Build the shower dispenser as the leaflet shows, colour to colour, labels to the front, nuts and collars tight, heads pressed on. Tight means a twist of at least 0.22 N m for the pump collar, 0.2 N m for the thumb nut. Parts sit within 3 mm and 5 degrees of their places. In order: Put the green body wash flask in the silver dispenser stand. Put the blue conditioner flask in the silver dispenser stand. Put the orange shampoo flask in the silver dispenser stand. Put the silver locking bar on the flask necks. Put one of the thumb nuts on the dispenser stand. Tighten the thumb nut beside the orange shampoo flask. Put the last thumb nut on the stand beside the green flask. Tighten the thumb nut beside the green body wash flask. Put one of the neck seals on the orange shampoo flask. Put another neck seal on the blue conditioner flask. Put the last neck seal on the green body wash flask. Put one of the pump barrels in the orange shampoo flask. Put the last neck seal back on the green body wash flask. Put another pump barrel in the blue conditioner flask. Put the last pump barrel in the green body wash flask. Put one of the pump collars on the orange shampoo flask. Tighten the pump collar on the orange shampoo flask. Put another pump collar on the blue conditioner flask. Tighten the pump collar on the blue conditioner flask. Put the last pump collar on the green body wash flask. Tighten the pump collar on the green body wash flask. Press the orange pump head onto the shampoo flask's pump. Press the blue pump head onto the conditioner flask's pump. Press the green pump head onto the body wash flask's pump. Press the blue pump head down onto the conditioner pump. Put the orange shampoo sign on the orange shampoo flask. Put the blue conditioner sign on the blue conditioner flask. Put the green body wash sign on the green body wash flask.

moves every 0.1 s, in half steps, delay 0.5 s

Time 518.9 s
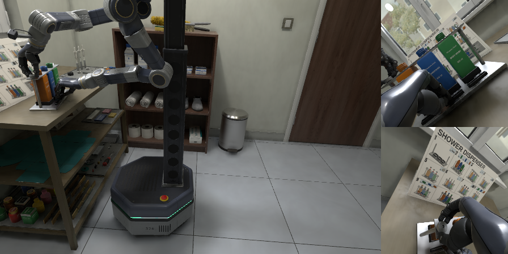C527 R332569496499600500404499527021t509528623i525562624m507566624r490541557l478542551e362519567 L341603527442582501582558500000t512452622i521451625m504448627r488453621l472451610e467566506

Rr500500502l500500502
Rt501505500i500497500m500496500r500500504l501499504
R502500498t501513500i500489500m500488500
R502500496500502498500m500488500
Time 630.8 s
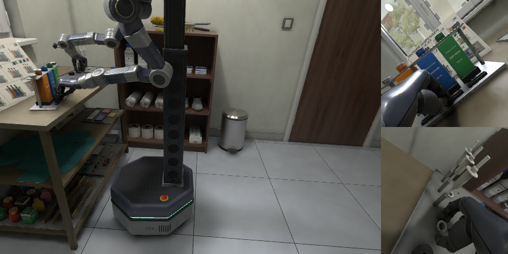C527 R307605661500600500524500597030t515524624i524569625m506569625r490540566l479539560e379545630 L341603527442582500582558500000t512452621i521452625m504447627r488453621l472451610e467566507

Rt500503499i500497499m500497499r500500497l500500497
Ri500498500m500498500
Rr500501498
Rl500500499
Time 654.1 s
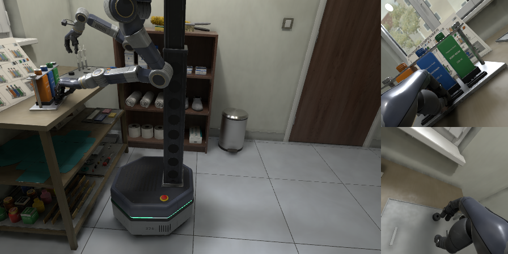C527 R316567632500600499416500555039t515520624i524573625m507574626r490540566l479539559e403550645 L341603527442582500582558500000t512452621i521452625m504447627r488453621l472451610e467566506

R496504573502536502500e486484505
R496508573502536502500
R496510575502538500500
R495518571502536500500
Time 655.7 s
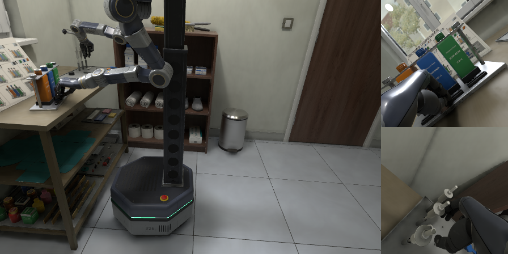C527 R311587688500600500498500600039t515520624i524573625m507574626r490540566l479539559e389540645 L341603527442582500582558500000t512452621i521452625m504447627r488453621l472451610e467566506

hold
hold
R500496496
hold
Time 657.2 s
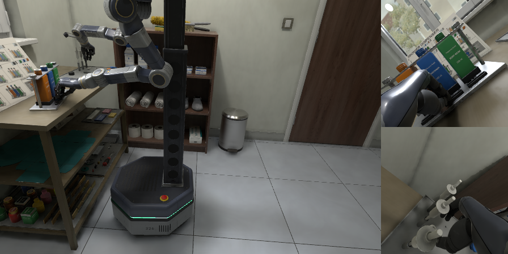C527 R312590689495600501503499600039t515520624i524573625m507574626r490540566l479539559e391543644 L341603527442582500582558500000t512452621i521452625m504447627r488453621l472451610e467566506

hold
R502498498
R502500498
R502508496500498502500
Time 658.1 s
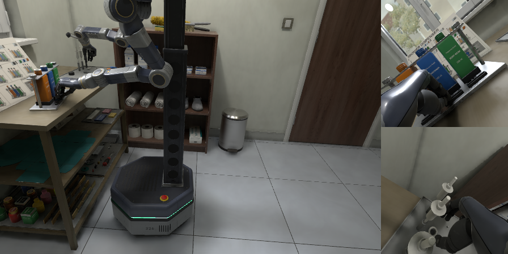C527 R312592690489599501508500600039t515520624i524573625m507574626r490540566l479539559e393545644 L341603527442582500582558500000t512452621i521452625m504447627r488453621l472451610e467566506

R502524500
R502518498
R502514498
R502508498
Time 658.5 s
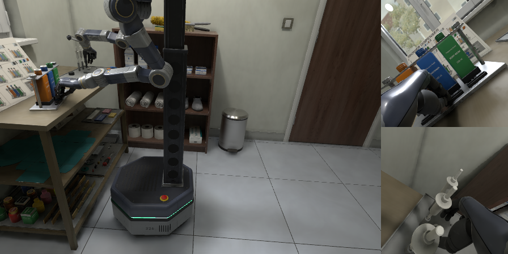C527 R312598689488599501507500600039t515520624i524573625m507574626r490540566l479539559e394547642 L341603527442582500582558500000t512452621i521452625m504447627r488453621l472451610e467566506

R502504498
R500502498
hold
hold
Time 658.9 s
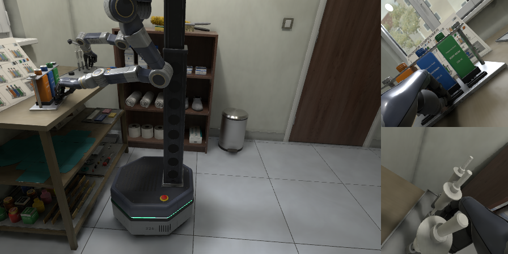C527 R312603690488599501507500600039t515520624i524573625m507574626r490540566l479539559e393548641 L341603527442582500582558500000t512452621i521452625m504447627r488453621l472451610e467566506

hold
Rt500505500i500496500m500494500
hold
Ri500496500m500494500
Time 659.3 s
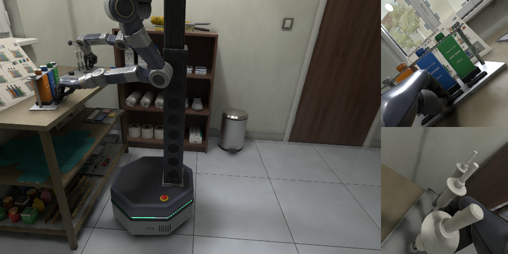C527 R312605689488599501507500600039t515520624i524573625m507574626r490540566l479539559e393548641 L341603527442582500582558500000t512452621i521452625m504447627r488453621l472451610e467566506

Rt500504500i500496500m500495499
Ri500496500m500496500
Rt500504500i500496500
Rt500502500i500499500m500499500
Rt500503499i500499500m500498499r500501498l500500499
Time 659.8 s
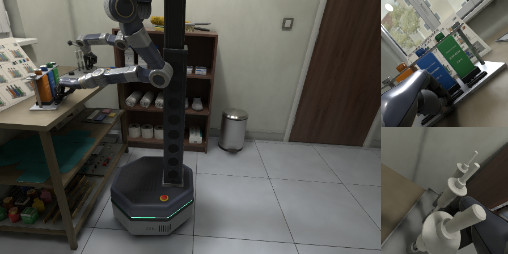C527 R312605690488599501507500600029t515524624i524570625m507568626r490540566l479539559e393548641 L341603527442582500582558500000t512452621i521452625m504447627r488453621l472451610e467566506

Rt500503499i500499500m500497499r500500497l500500498
Rl500500497
Rr500500498
Rr500501498
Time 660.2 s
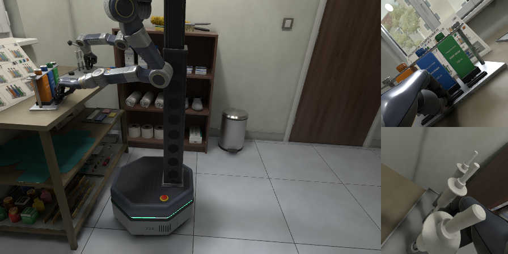C527 R312605690488599501507500600023t515527624i524566625m506565626r490540566l479539559e393548641 L341603527442582500582558500000t512452621i521452625m504447627r488453621l472451610e467566506

hold
R502490498
R502476498
R506460495
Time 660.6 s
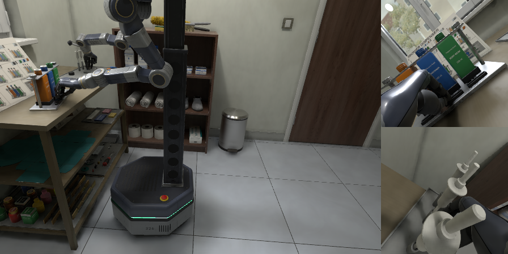C527 R312605690488599501507500600022t516528624i524566625m507564625r490540563l478539556e393548641 L341603527442582500582558500000t512452621i521452625m504447627r488453621l472451610e467566506

R515450486
R526450475500498500500e530508513
R537456468500494500500
R542462463500488500500
R544466461500480500500
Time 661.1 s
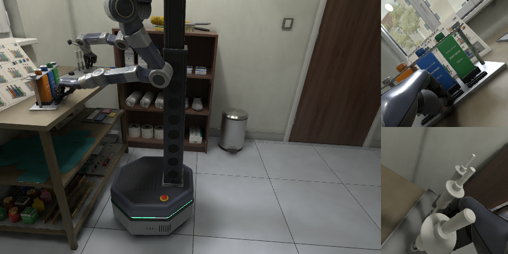C527 R312601689488599501507500600022t516528624i524565625m507564625r490541562l478539556e394547642 L341603527442582500582558500000t512452621i521452625m504447627r488453621l472451610e467566506

R541470466500476498500
R533476472500478498500
R520484482500484500500
R509492491
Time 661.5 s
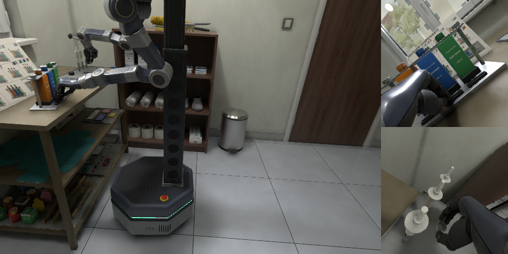C527 R318591684487599501503500600022t516528624i524565625m507564625r490541562l478539556e403552644 L341603527442582500582558500000t512452621i521452625m504447627r488453621l472451610e467566506

hold
hold
hold
hold
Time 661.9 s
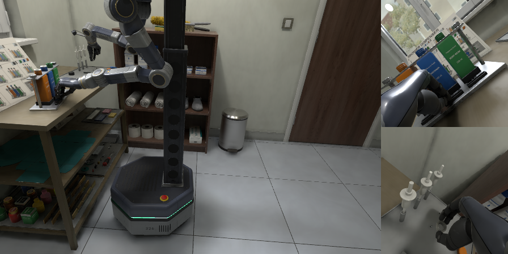C527 R326585677488599499488499599022t516528624i524565625m507564625r490541562l478539556e412556643 L341603527442582500582558500000t512452621i521452625m504447627r488453621l472451610e467566506

R500484498
R501470492500498500500
R501462472500490500500e499492510
R501462448500482500500e503496506
R500468426500474500500e508506495
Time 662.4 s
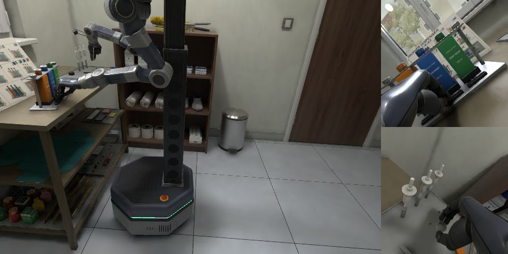C527 R326585677488599499486500599022t516528624i524565625m507564625r490541562l478539556e412556643 L341603527442582500582558500000t512452621i521452625m504447627r488453621l472451610e467566506

R501476409500466500500e509512489
R500480401500464500500e507512489
R499482398500464500500e503510490
R497480396500464500500e497508490
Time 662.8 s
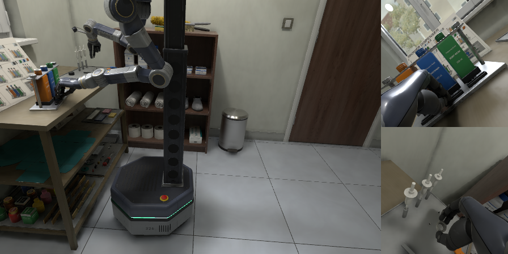C527 R326579673488599498481500598022t516528624i524565625m507564625r490541562l478539556e412555644 L341603527442582500582558500000t512452621i521452625m504447627r488453621l472451610e467566506

R497480396500462500500e489504491
R497480396500462500500e483500494
R495480396500464500500e477496494
R495480398500464500500e473494495
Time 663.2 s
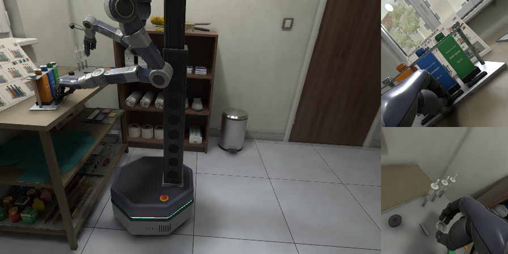C527 R326574653488599495457499590022t516528624i524565625m507564625r490541562l478539556e414558642 L341603527442582500582558500000t512452621i521452625m504447627r488453621l472451610e467566506

R495482398500464500500e471494493
R497484398500464500500e467494491
R497484398500464500500e463492492
R497484398498462500500e459490490
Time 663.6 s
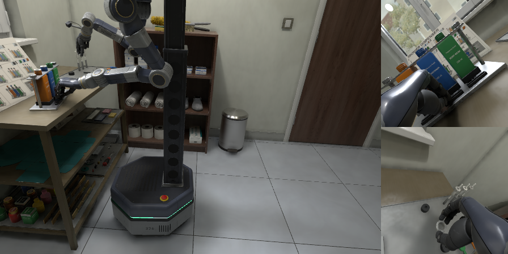C527 R325570630490599493434499575022t516528624i524565625m507564625r490541562l478539556e410558640 L341603527442582500582558500000t512452621i521452625m504447627r488453621l472451610e467566506

R497482398498462500500e454486487
R497480398500464502500e452484483
R497480398500464502500e450480479
R497482398498464500500e447478477
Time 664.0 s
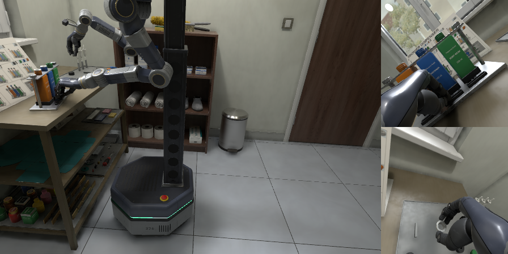C527 R324566607492599491416498554022t516528624i524565625m507564625r490541562l478539556e403556638 L341603527442582500582558500000t512452621i521452625m504447627r488453621l472451610e467566506

R497480398498464500500e447476473
R497480398500464502500e446476467
R497480400500464502500e450476465
R499482412498464500500e459478470
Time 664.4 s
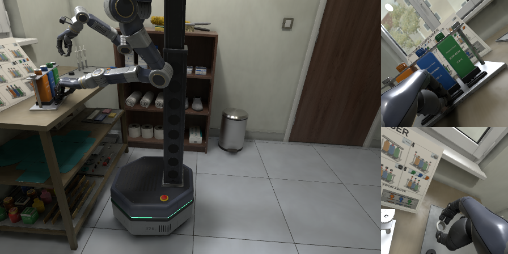C527 R323562585495599489404498528022t516528624i524565625m507564625r490541562l478539556e392552635 L341603527442582500582558500000t512452621i521452625m504447627r488453621l472451610e467566506

R498486426498464500500
R500490444498470502500
R502492462498478502500
R502496480500488500500
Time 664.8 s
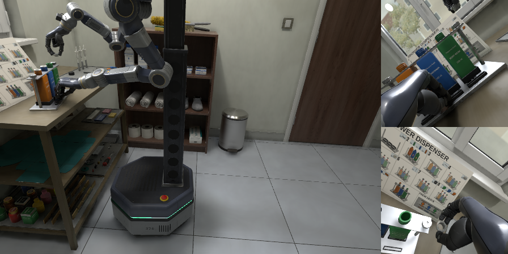C527 R322558562498599489400498500022t516528624i524565625m507564625r490541562l478539556e380547628 L341603527442582500582558500000t512452621i521452625m504447627r488453621l472451610e467566506

R501498494500496500500
hold
hold
hold
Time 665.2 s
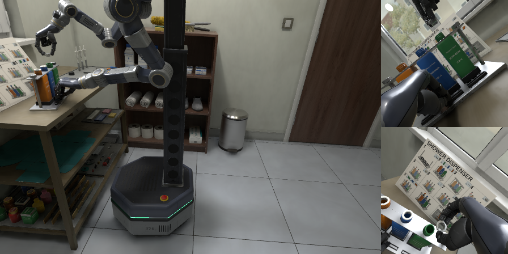C527 R322556547500599488403497476022t516528624i524565625m507564625r490541562l478539556e374544623 L341603527442582500582558500000t512452621i521452625m504447627r488453621l472451610e467566506

hold
R502500500
R502502500
hold
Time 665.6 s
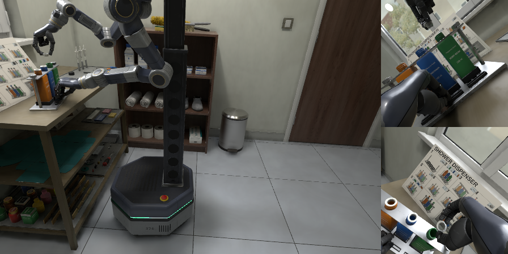C527 R322555546501599488404497472022t516528624i524565625m507564625r490541562l478539556e374543623 L341603527442582500582558500000t512452621i521452625m504447627r488453621l472451610e467566506

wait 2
R506520501
R510538501
R508536499
R504526500
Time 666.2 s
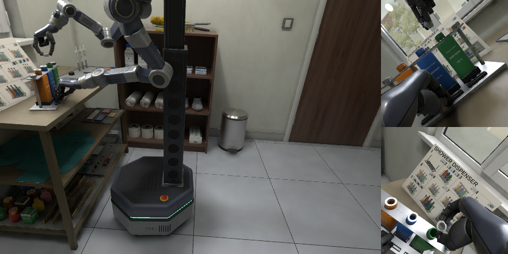C527 R322556546501599487404497472022t516528624i524565625m507564625r490541562l478539556e374544623 L341603527442582500582558500000t512452621i521452625m504447627r488453621l472451610e467566506

R502516500
hold
hold
hold
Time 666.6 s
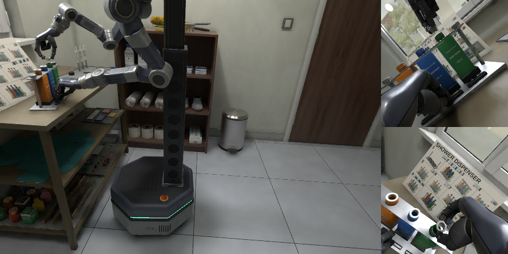C527 R323562546501599487404497472022t516528624i524565625m507564625r490541562l478539556e378548623 L341603527442582500582558500000t512452621i521452625m504447627r488453621l472451610e467566506

R502502500
R502504500e501498506
R502508500
R502508502
R502508500
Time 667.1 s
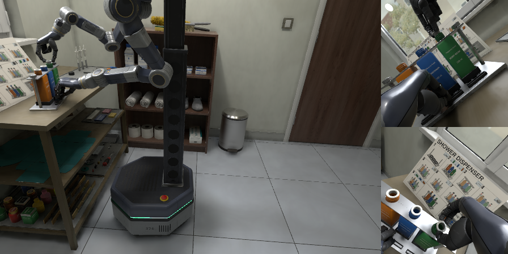C527 R323564546501599488404497472022t516528624i524565625m507564625r490541562l478539556e379549624 L341603527442582500582558500000t512452621i521452625m504447627r488453621l472451610e467566506

R502506500
hold
R504502500
hold
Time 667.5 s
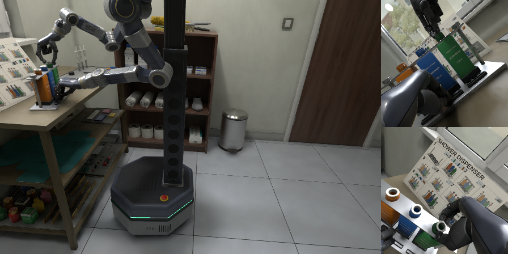C527 R323566547501599488404497472022t516528624i524566625m507564625r490541562l478539556e380549624 L341603527442582500582558500000t512452621i521452625m504447627r488453621l472451610e467566506

hold
Rt499501500m500499500
Rt500501500
R502498500t501500500i500499500m500499500
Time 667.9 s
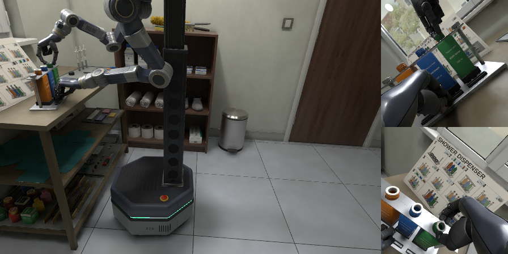C527 R323566547500599487404497472021t516528624i524566625m507564625r490541562l478539556e380550624 L341603527442582501582558500000t512452621i521452625m504447627r488453621l472451610e467566506

R500480504t501500500i500499500m500499500
R498464516i500499500
R493462545t499501500
R488472574e521492542
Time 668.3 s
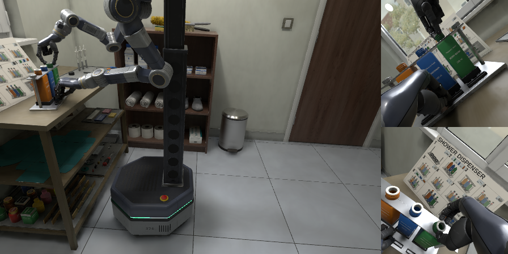C527 R323566547500599487404497472022t515528624i524566625m507564625r490541562l478539556e380550624 L341603527442582501582558500000t512452621i521452625m504447627r488453621l472451610e467566506

R484484592502502502500i500500499e534496551
R483492602e543502550
R483492604502502502500t500502499e545502546
R483492606502502502500i500500501m500500499e545500542
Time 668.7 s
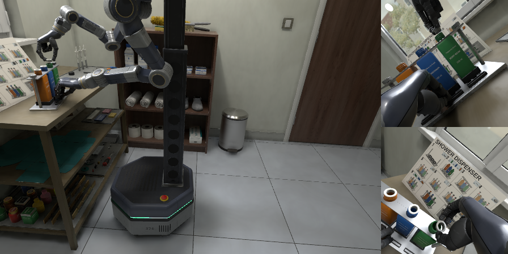C527 R322561552501599488404497472022t516527624i524566626m507564626r490541562l478539556e380548627 L341603527442582501582558500000t512452621i521452625m504447627r488453621l472451610e467566506

R485494606502502504500e544498538
R485498606504502504500
R485496604504502502500m500499500
R482496600502502502500
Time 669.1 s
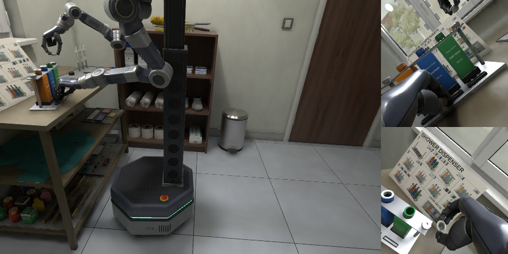C527 R318558574499599489404496474022t515528624i524566625m507564626r490541562l478539556e389548638 L341603527442582500582558500000t512452621i521452625m504447627r488453621l472451610e467566506

R482494600502502502500t500502500i500499499
R485494602504504502500m500498500e521484526
R485494604e519480526
R483492604502502502500e514480521
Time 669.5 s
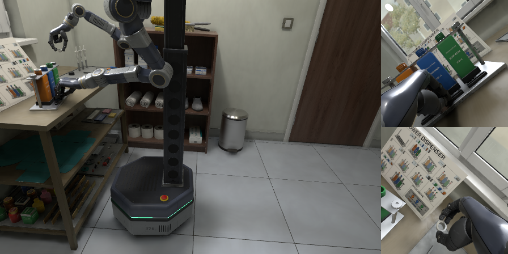C527 R315558597497600491403495475022t515528624i524566626m507565625r490541562l478539556e398547645 L341603527442582500582558500000t512452621i521452625m504447627r488453621l472451610e467566506

R481490603502502504500i499499500e506478517
R479492603504502504500e500476518
R481492605504502504500e496474517
R485492604m500498499e496472515
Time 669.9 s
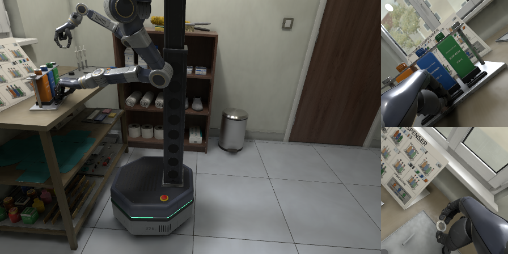C527 R311557621496600493403495477022t515528624i524566625m507564626r490541562l478539556e403544650 L341603527442582500582558500000t512452621i521452625m504447627r488453621l472451610e467566506

R489492602504504502500e491470513
R488494598504504502500e487470511
R487494588502502504500m500499499e483470510
R486494578504502504500i500499500e483468508
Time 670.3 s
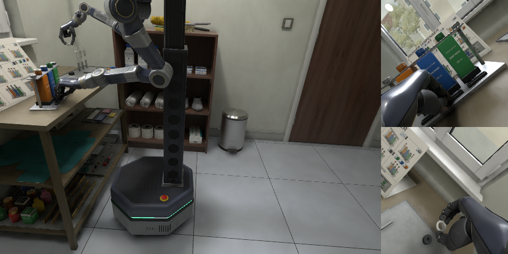C527 R306555644494600495403493478022t515528624i523566625m507564626r490541562l478539556e403539654 L341603527442582500582558500000t512452621i521452625m504447627r488453621l472451610e467566506

R490496557
R496496537502502502500t501503499
R500498518
Ri501499500
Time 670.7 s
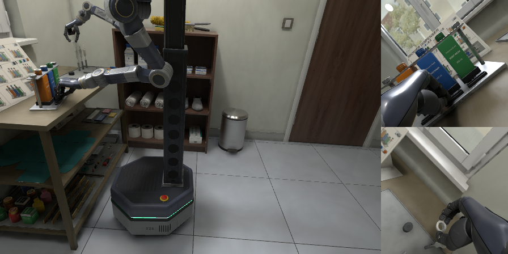C527 R302554666492600496403492479022t515528624i523566625m507564625r490541562l478539556e400532657 L341603527442582500582558500000t512452621i521452625m504447627r488453621l472451610e467566506

R502498498
hold
Rt500502500
Rt499502500
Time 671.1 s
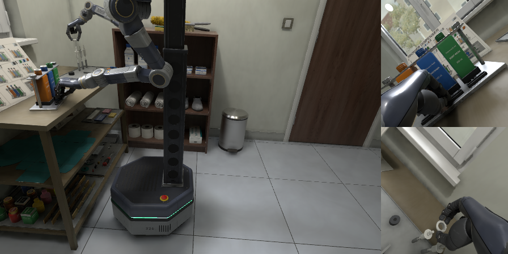C527 R301554676491600498402491480022t516528624i523566625m507564625r490541562l478539556e398528657 L341603527442582500582558500000t512452621i521452625m504447627r488453621l472451610e467566506

Ri499499499m500498500
R502496496
hold
hold
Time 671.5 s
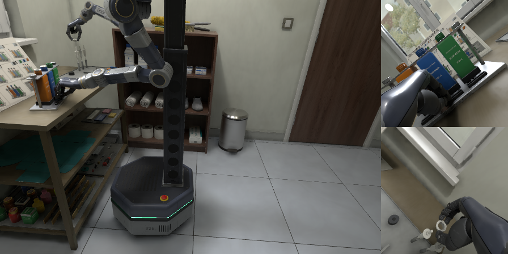C527 R301554676491600498402491480021t516528624i525566626m507564625r490541562l478539556e398528657 L341603527442582500582558500000t512452621i521452625m504447627r488453621l472451610e467566506

hold
Rt500499500i500502501m500500499
Rt500491502i500512503m499493495
Rt500478502i497525502m498483479r500500501l500500501
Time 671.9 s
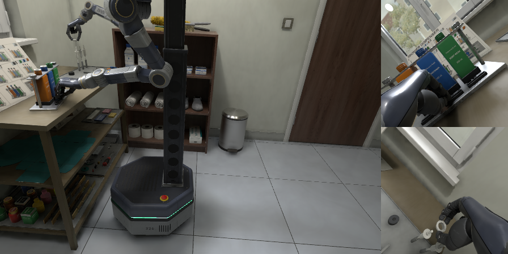C527 R301554676491600498402491480022t515528624i524566625m507564625r490541562l478539556e398528657 L341603527442582500582558500000t512452621i521452625m504447627r488453621l472451610e467566506

Rt500467500i493530500m499479461r500500502l500500502
Rt500471498i493527496m502489461r500499503
Rt500480497i494516496m501498474r500499503l501500502
Rm500500488r500500502
